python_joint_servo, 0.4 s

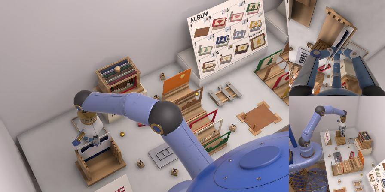R joints -15 33 5 87 -2 61 26, 543 166 169, -2 2 -100, 99 -10 -2, 0, tips 0 -9 146, 5 3 146, -6 3 146. Torso joints 530. Base. Camera -142 461 1424, 47 -37 -80, -63 -78 0
arm.servo_j([-0.262, 0.583, 0.083, 1.515, -0.027, 1.059, 0.450])
arm.gripper.move(0.000)
arm.move_thumb(0.000, -0.009, 0.146)
arm.move_index(0.005, 0.003, 0.146)
arm.move_middle(-0.006, 0.003, 0.146)
torso.move(0.530)
base.move(0.000, 0.000, 0.000)

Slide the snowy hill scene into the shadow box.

arm.servo_j([-0.261, 0.593, 0.082, 1.532, -0.028, 1.031, 0.449])
arm.move_thumb(0.000, 0.002, 0.140)
arm.move_index(-0.010, -0.005, 0.136)
arm.move_middle(0.009, -0.005, 0.136)
